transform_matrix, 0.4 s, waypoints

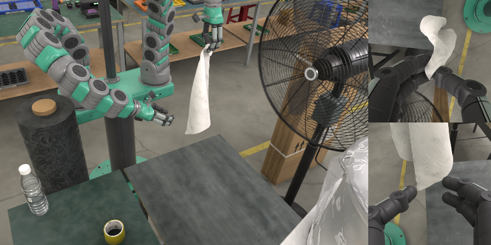R 540 -6 233, 8 86 -50, 100 -9 0, 32, tips 0 -25 145, 12 24 146, -12 24 146. L 541 171 486, 11 -2 -99, -99 3 -11, 0, tips 0 5 146, 12 -6 148, -12 -4 147. Camera 1355 -520 989, -62 46 -63, 55 83 6
right matrix: 0.046 0.996 0.079 0.540 0.495 -0.092 0.864 -0.006 0.867 -0.001 -0.498 0.233; gripper: 0.032; thumb: 0.000 -0.025 0.145; index: 0.012 0.024 0.146; middle: -0.012 0.024 0.146
left matrix: -0.035 -0.994 0.108 0.541 -0.999 0.034 -0.015 0.171 0.011 -0.109 -0.994 0.486; gripper: 0.000; thumb: 0.000 0.005 0.146; index: 0.012 -0.006 0.148; middle: -0.012 -0.004 0.147

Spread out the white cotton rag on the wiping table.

right matrix: 0.046 0.996 0.079 0.539 0.496 -0.091 0.864 -0.019 0.867 -0.001 -0.498 0.240; thumb: 0.000 -0.025 0.146
left matrix: -0.036 -0.993 0.108 0.541 -0.999 0.034 -0.015 0.171 0.011 -0.109 -0.994 0.486; thumb: 0.000 -0.012 0.138; index: 0.012 0.009 0.141; middle: -0.012 0.009 0.140
